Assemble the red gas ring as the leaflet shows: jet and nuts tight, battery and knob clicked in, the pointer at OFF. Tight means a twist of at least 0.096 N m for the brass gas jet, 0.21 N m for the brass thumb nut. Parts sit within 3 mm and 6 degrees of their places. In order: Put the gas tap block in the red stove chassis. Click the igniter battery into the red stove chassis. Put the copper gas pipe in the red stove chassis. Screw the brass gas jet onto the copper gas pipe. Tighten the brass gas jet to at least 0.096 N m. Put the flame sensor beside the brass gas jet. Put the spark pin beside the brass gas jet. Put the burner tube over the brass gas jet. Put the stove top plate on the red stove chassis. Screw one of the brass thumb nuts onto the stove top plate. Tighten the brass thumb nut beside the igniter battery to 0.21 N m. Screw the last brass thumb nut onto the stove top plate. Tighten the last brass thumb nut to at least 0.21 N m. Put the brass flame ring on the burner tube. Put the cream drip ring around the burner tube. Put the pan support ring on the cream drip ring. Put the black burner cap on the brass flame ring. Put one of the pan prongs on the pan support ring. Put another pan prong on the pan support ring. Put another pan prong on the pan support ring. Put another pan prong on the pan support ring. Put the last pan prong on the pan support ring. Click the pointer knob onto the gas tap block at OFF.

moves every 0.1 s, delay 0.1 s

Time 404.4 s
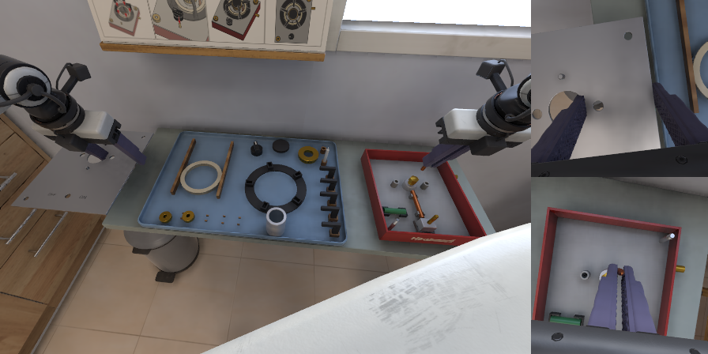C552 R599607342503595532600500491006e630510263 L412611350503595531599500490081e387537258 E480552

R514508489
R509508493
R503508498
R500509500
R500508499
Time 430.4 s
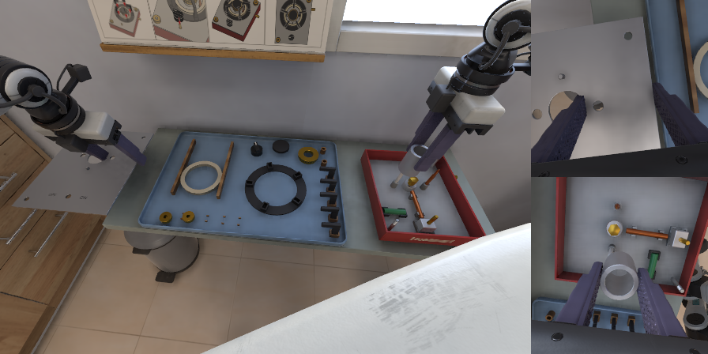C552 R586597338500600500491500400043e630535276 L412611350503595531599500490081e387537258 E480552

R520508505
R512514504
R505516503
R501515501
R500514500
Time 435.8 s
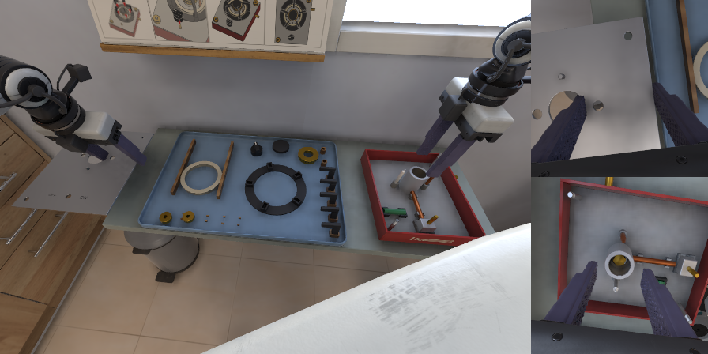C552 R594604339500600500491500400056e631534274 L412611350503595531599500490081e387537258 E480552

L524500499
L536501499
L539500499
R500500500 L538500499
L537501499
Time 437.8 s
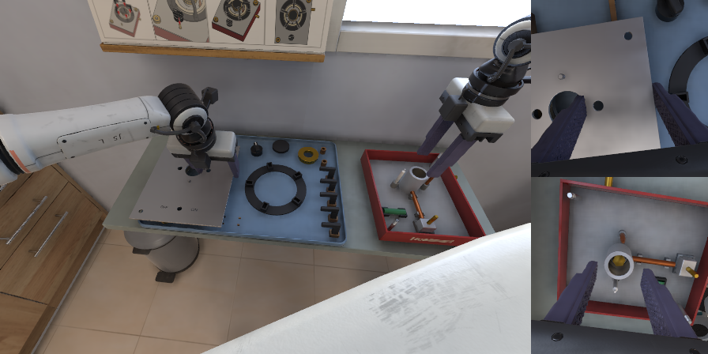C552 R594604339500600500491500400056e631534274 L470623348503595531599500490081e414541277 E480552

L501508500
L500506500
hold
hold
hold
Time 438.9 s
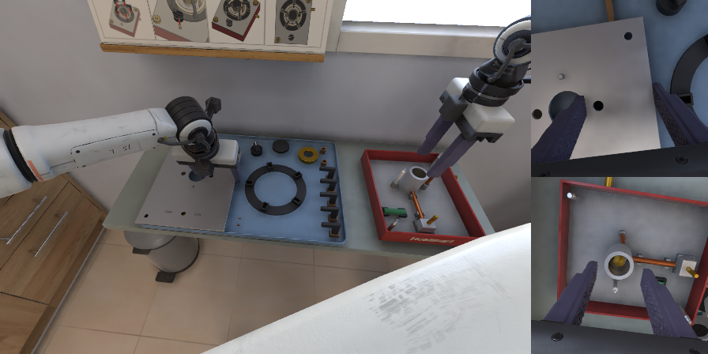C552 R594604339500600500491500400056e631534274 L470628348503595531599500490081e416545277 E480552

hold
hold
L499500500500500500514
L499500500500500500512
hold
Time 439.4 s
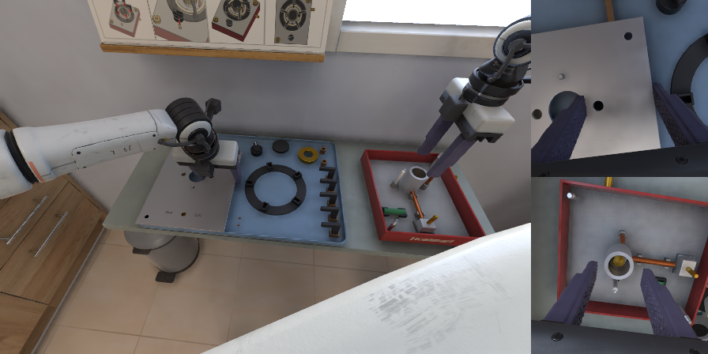C552 R594604339500600500491500400056e631534274 L470628348503595531599500490081e415545277 E480552

L500501500
hold
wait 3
L500499499
L500495498
L499491497
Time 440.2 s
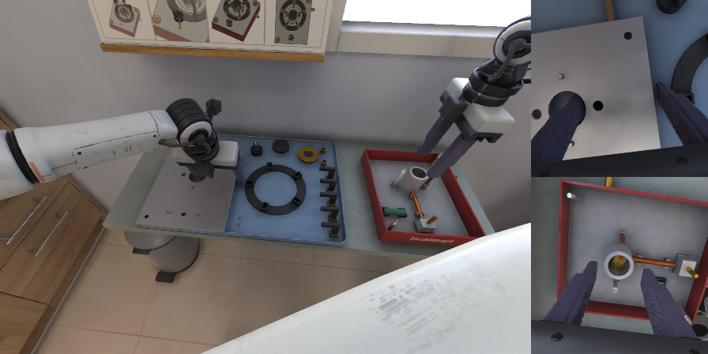C552 R594604339500600500491500400056e631534274 L470628348503595531599500490093e415544277 E480552

L499489497
L499490497
L500494498
hold
hold
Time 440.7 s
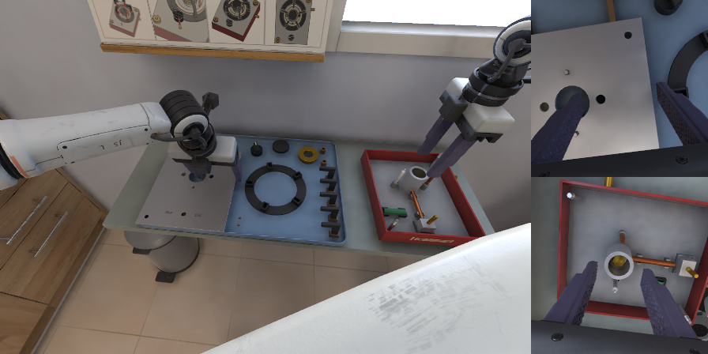C552 R594604339500600500491500400056e631534274 L470624347503595531599500490093e414542277 E480552

hold
hold
L500501500
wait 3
R485498499500500500540 L498491497
R470496498500500500540 L495482494
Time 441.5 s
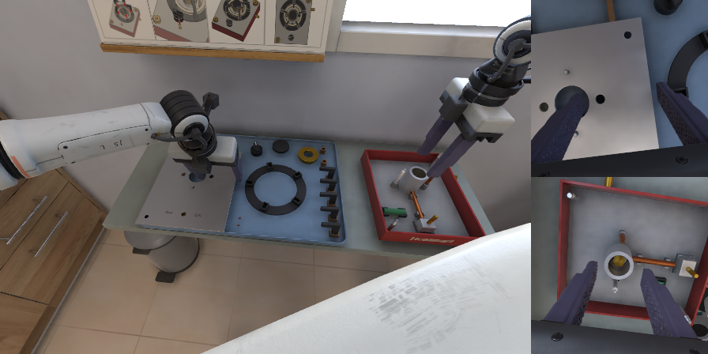C552 R594604339500600500491500400056e631534274 L470624347503595531599500490093e414542277 E480552

R464494498500500500540 L493478494
R465494498500500500539 L490479494500500500500
R465495497 L477484493
R464495497 L463489492
R460496499 L456491492
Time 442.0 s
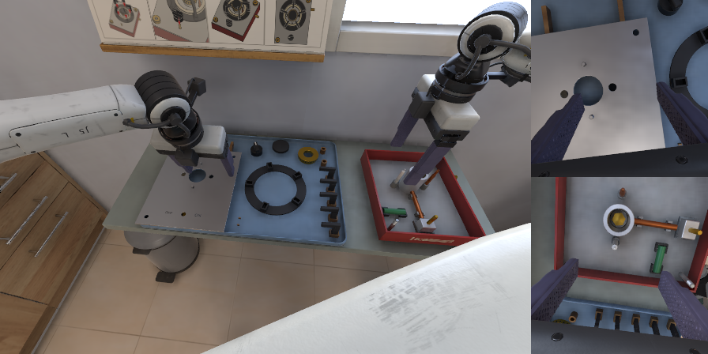C552 R576601338500600500491500400103e626538283 L464614343503595531599500490093e406536273 E480552

R457498501 L455491492
R455500501 L455490493
R454501501 L455490493
R454501500e471509530 L455491492e476492476
R454500501 L455491492
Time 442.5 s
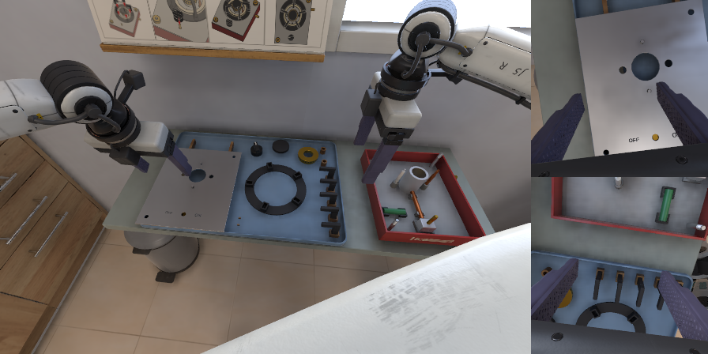C552 R552601338500600500491500400103e615546299 L439608339503595531599500490093e390534261 E480552

R455499501 L455490492
R455500500 L455491492
R455500500 L455491493
R455501500 L456491493
R455501500e463495518 L455491492
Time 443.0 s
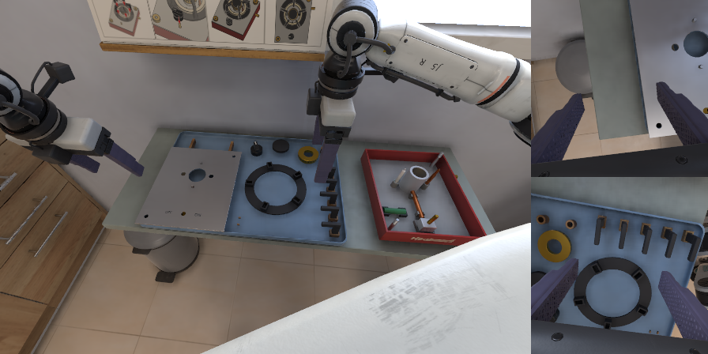C552 R527600339501600500491500400103e596549313 L415603335503595531599500489093e379531247 E480552

R455500500 L455491492
R454500501 L455491492
R455501501 L459492492
R458503503 L474495496
R462506505
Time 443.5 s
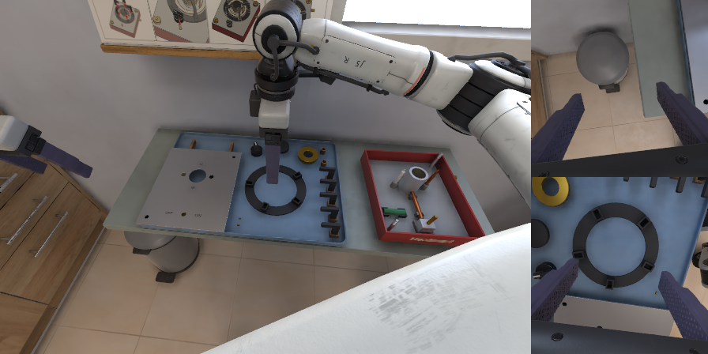C552 R502601339501600499491499400103e574549322 L390598331503595531599500489093e373531236 E480552

R463508507500501501500
R463508507
R462507507
R463507508
R464508508
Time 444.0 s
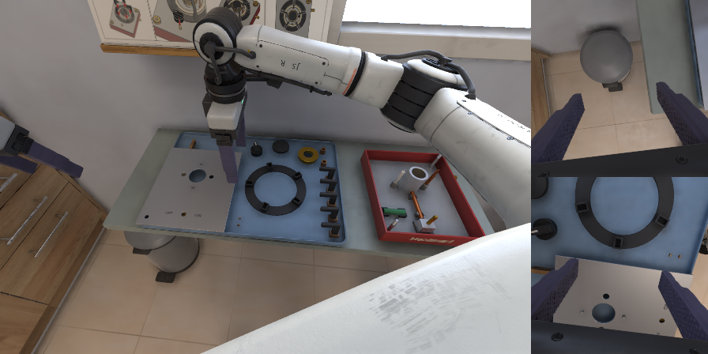C552 R482605342501600499490499401103e553549323 L388598330503595531599500490093e373531236 E480552

R463508508
R463507507501501500500
R465508507
R474513506
R484518505
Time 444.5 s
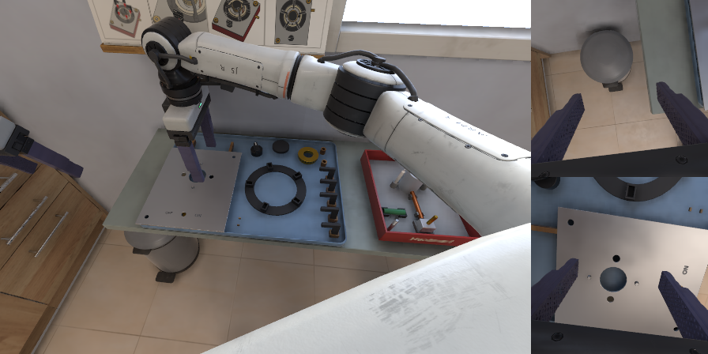C552 R460610347501600499489499401103e527547317 L388598330503595531599500490093e373531236 E480552

R489521504501500501500
R490520504
R493513502
hold
R500500501
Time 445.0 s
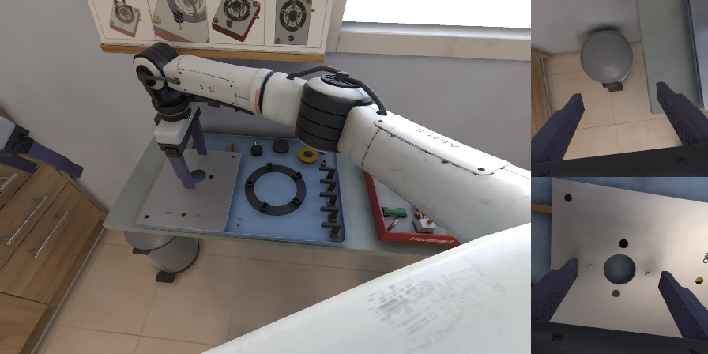C552 R455619348501600499489499401103e522550314 L388598330503595531599500490093e373531236 E480552

hold
R500501500500500500495
R500505500
R499509500
R498510500
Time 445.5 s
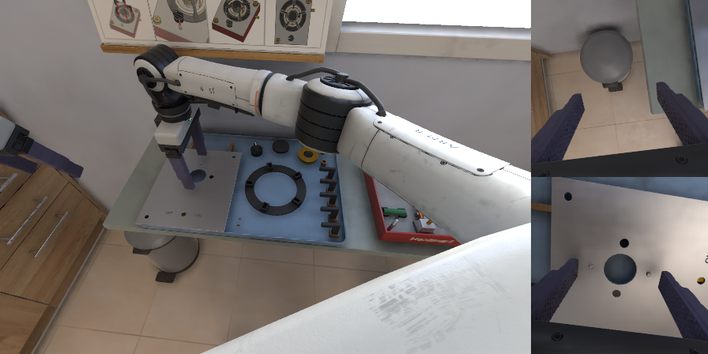C552 R455620348501600500489500401102e522550314 L388598330503595531599500490093e373531236 E480552

R498509499
R499507500
R500505500
R500504500
R500503500
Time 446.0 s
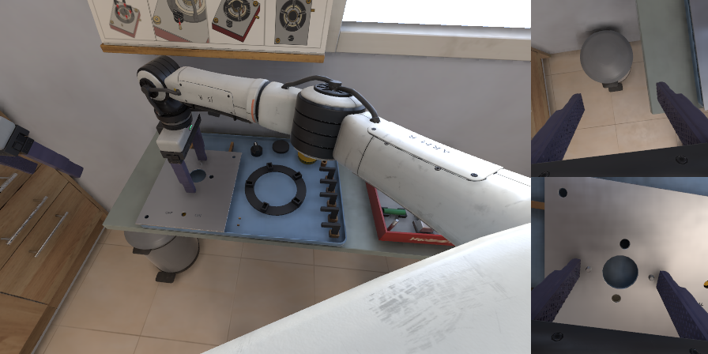C552 R454624348501600500489500401098e520552313 L388598330503595531599500490093e373531236 E480552

R500503500
R501503500
hold
R501503500500500500500
hold
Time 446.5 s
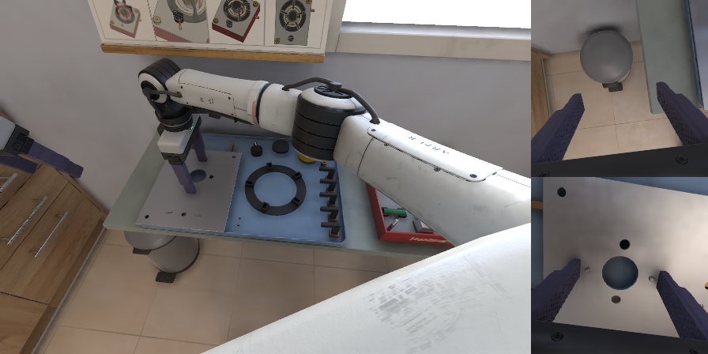C552 R454625348500600500489500401098e520552313 L388598330503595531599500490093e373531236 E480552

hold
R501503500500500500460
R500502500500500500460
R500502500500500500460 L500500500
hold
hold
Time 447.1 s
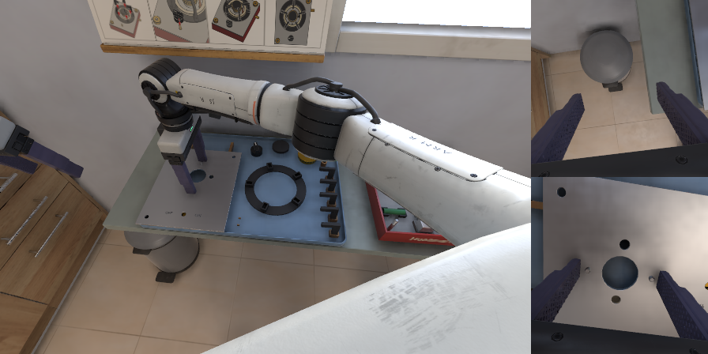C552 R454625348500600500489500401091e521552313 L388598330503595531599500490093e373531236 E480552

R500503500500500500490
R501502500500500500490
R501502500500500500490
hold
hold
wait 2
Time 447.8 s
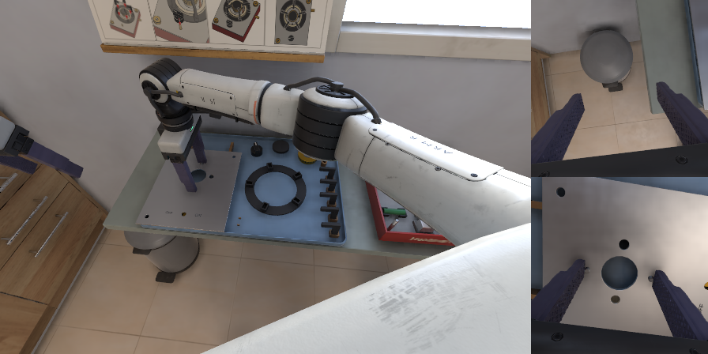C552 R454625348500600500489500401087e521553313 L388598330503595531599500490093e373531236 E480552

hold
R500501500
R500500500
R500499500
R500498501
R500497500
R500496500
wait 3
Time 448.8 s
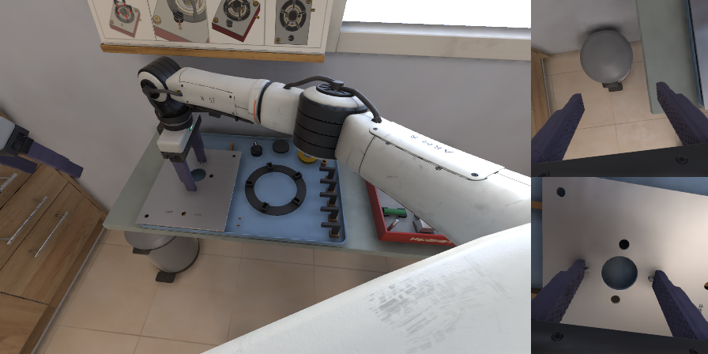C552 R455624348500600500489500401087e521552313 L388598330503595531599500490093e373531236 E480552

R500495500
R500492500
R501491499
R502491499
R502491500
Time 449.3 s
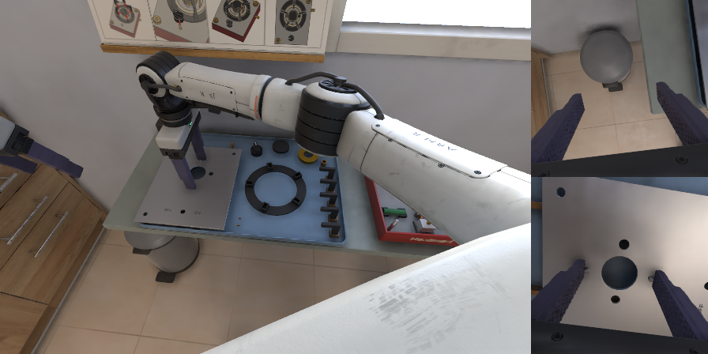C552 R455621348500600500489500401087e522551314 L388598330503595531599500490093e373531236 E480552

R503492500
R502495499
hold
hold
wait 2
R503496499
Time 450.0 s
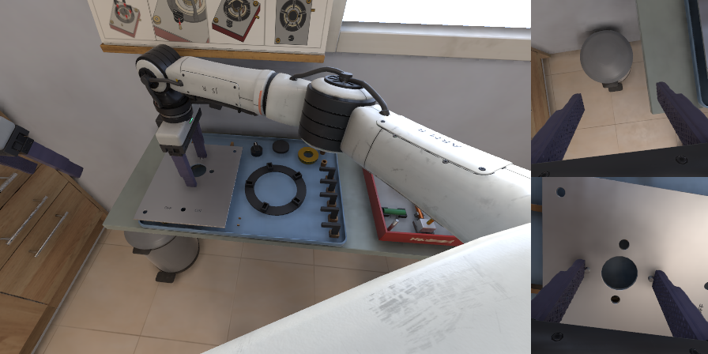C552 R456619348500600500489500401087e523550315 L388598330503595531599500490093e373531236 E480552

R506493499
R508492499
R509492499499500500500
R515493498
R523493498
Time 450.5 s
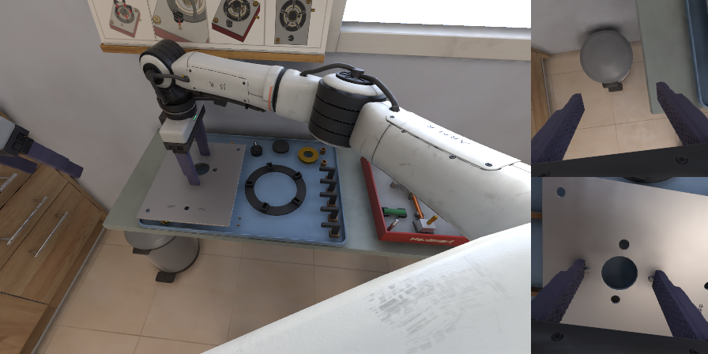C552 R459617348500600500489500401087e527550317 L388598330503595531599500490093e373531236 E480552

R527494498
R526494498
R529495497
R533495497
R535495497
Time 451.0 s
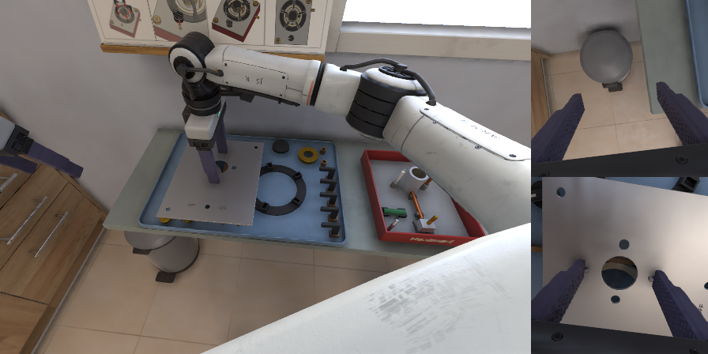C552 R475614347500600500489500401087e548551322 L388598330503595531599500490093e373531236 E480552

R534495497
R534495497
R534495497
R535495497499499499500
R535495497
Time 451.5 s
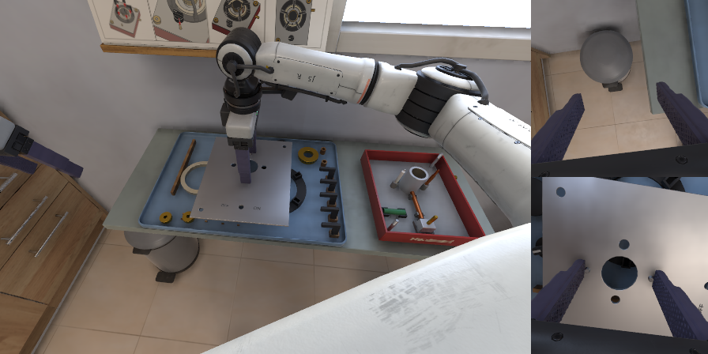C552 R494612345500600500489500401087e567551322 L388598330503595531599500490093e373531236 E480552

R534495497
R534495497
R534495497
R534495497499500500500
R534495497
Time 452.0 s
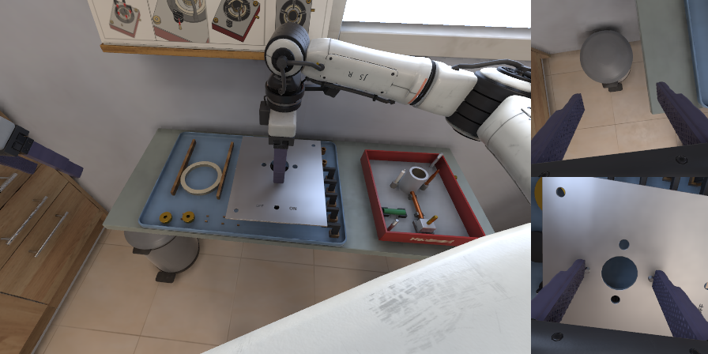C552 R511610344500600500490500400087e581550319 L388598330503595531599500490093e373531236 E480552

R534495498
R534495498
R535495497
R535495497500499500500
R535496497
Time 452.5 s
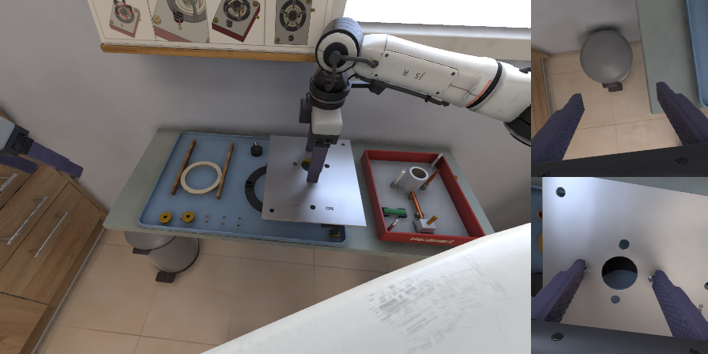C552 R530608342500600500490500400087e598548312 L388598330503595531599500490093e373531236 E480552

R535495499
R535495502
R535495503
R535495503
R535496501
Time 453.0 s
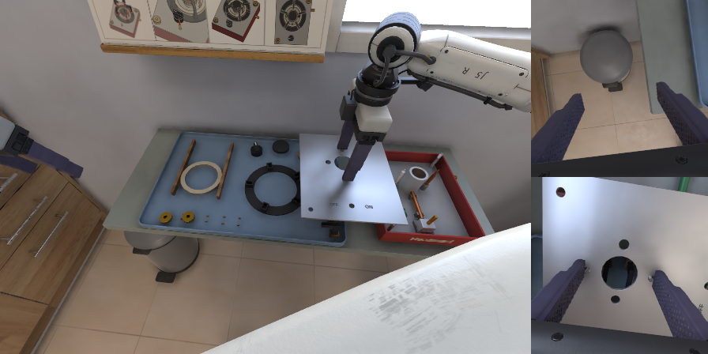C552 R549606342500600500491500400087e612545302 L388598330503595531599500490093e373531236 E480552

R535498499
R535498498
R534498497
R534499497
R535499497
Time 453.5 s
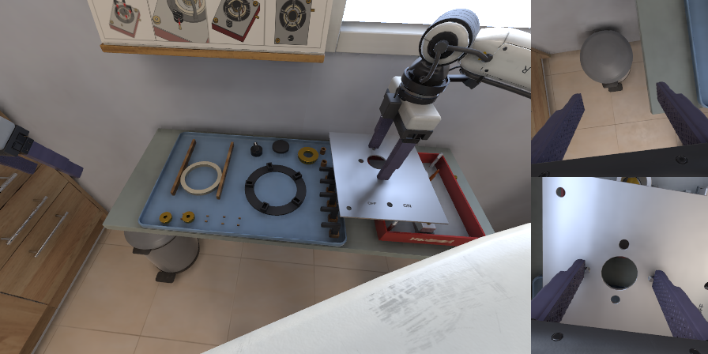C552 R570605342500600500492500400087e624540287 L388598330503595531599500490093e373531236 E480552

R535498497
R533498497499501499500
R526498498
R518499498
R514499498
